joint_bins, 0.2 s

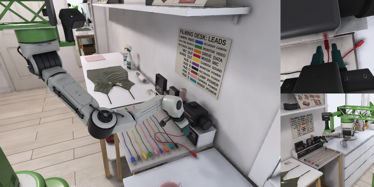R joints 63 63 -93 88 51 -64 28, 944 -222 864, 43 0 -90, 0 -100 0, 23. Torso joints 460. Base. Camera 473 -799 1492, 30 82 -48, 94 -35 -1

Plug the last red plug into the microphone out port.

130 128 130 133 127 120 138 62 128 128 128 128
